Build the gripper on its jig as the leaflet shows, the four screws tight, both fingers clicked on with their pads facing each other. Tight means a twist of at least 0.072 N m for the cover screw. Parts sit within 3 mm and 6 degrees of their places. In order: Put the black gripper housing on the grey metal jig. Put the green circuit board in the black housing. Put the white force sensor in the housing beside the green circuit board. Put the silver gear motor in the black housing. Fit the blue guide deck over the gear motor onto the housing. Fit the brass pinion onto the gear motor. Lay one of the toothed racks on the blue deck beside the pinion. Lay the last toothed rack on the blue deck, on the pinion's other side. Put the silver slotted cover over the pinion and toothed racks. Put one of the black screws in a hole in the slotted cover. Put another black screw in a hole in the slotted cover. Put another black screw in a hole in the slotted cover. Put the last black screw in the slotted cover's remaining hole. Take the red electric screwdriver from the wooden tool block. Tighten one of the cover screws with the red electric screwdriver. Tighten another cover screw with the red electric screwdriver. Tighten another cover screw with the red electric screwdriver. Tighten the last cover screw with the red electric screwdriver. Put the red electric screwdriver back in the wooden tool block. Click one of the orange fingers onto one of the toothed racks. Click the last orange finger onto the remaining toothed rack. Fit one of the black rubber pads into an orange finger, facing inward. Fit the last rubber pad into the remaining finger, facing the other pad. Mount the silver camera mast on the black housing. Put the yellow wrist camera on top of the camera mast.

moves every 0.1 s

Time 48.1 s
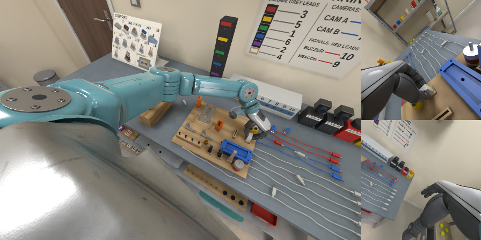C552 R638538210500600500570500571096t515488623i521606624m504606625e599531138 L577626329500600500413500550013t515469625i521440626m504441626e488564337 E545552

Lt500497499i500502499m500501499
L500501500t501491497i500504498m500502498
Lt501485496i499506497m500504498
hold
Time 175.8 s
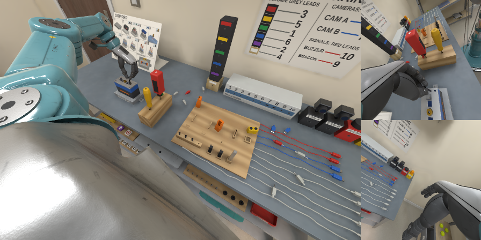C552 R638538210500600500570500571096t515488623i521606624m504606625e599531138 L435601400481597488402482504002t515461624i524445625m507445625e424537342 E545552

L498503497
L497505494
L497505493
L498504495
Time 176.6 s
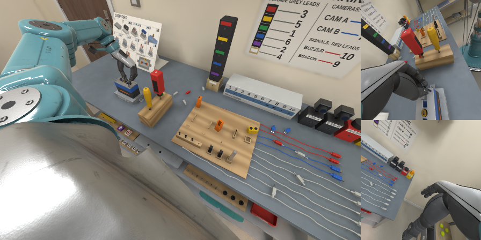C552 R638538210500600500570500571096t515488623i521606624m504606625e599531138 L434604397481597488402482504002t515461624i524445625m507445625e420537339 E545552

L501502501
L501503501
L501503501
L501503501
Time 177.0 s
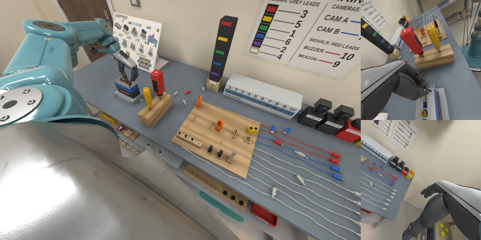C552 R638538210500600500570500571096t515488623i521606624m504606625e599531138 L435605397481597488402481504002t515461624i524445625m507445625e421537340 E545552

hold
hold
hold
L498499497504500494500
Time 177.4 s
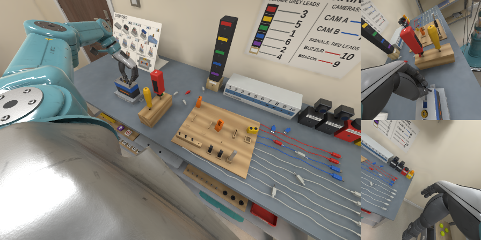C552 R638538210500600500570500571096t515488623i521606624m504606625e599531138 L435605398482598488402482504002t515461624i524445625m507445625e421537340 E545552

L495500495509500489500
L494500496507500491500
L498501498503500496500
L501503500
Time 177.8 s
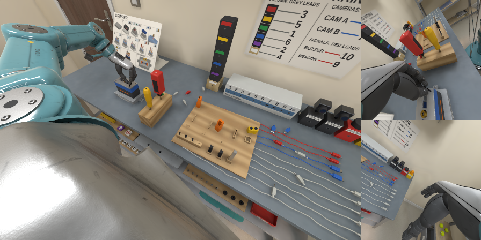C552 R638538210500600500570500571096t515488623i521606624m504606625e599531138 L434605397492600497400492503002t515461624i524445625m507445625e414537335 E545552

hold
L499501500
hold
hold
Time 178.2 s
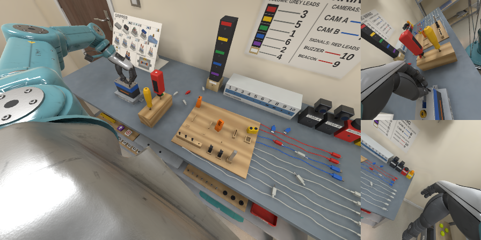C552 R638538210500600500570500571096t515488623i521606624m504606625e599531138 L434606397492600497400492503002t515461624i524445625m507445625e414537335 E545552

hold
L499501500501500497500
L497502499502500494500
L495503498502500493500
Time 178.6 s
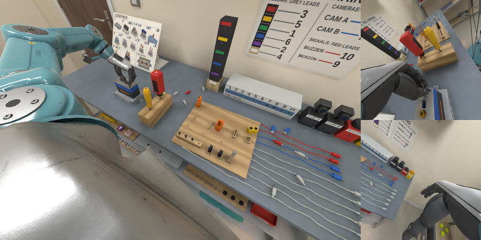C552 R638538210500600500570500571096t515488623i521606624m504606625e599531138 L433606396496600498400496503002t515461624i524445625m507445625e413538335 E545552

L496504499502500494500
L498506500
L500508500
L501508500
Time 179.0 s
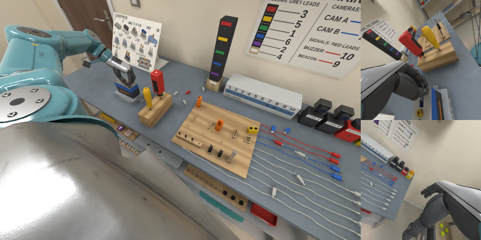C552 R638538210500600500570500571096t515488623i521606624m504606625e599531138 L433609396501600500400501503002t515461624i524445625m507445625e413538335 E545552

L500508500
hold
hold
L500500500
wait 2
Lt500499500
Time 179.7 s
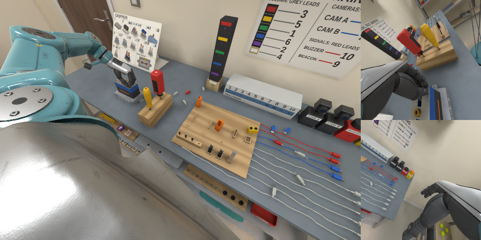C552 R638538210500600500570500571096t515488623i521606624m504606625e599531138 L433611396501600500400501503002t515461624i524445625m507445625e414539335 E545552

Lt500501500i500499500m500499500
Lt500502500i500498500m500498500
Lt500502500i500497500m500497500
Lt500503500i500497500m500497500
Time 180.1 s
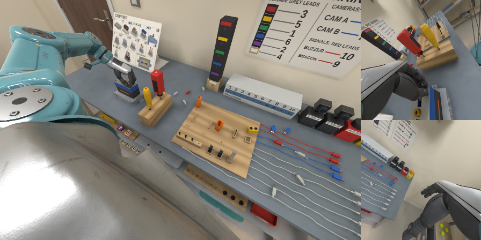C552 R638538210500600500570500571096t515488623i521606624m504606625e599531138 L433611396501600500400501503005t515463624i524443625m507443625e414539335 E545552

Lt500504500i500496500m500496500
Lt500504500m500496500
hold
hold
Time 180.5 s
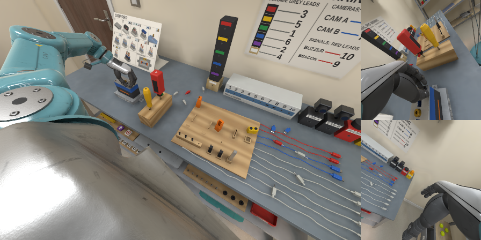C552 R638538210500600500570500571096t515488623i521606624m504606625e599531138 L433611396501600500400501503012t515467624i524440625m507439625e414539335 E545552

L500498500
L500490500
L501479499500501500500
L502468497500504500500
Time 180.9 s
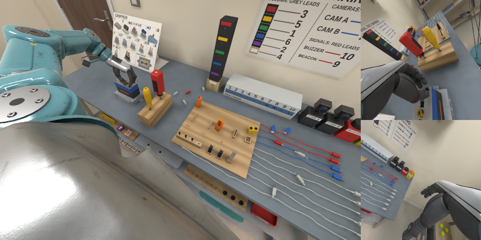C552 R638538210500600500570500571096t515488623i521606624m504606625e599531138 L433606396501600500400501503014t515468624i524439625m507438625e412538334 E545552

L505461496500509500500
L510456492499513500500
L515454486499516500500
L520457480500517500500
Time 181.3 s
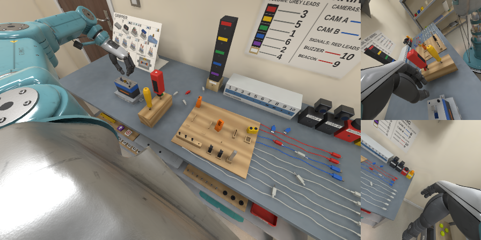C552 R638538210500600500570500571096t515488623i521606624m504606625e599531138 L437588392501600499402501521014t515468624i524439625m507438625e410535332 E545552

L526462475500518500500
L532470471500518500500
L536478467499518500500
L537486465499518500500
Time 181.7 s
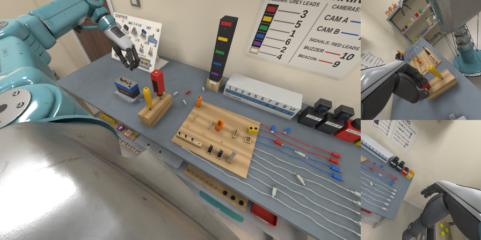C552 R638538210500600500570500571096t515488623i521606624m504606625e599531138 L449575381500600500411500545014t515468624i524439625m507438625e407534330 E545552

L539491464499518500500
L540496463499518499500
L540499463499518499500
L540503463499517499500
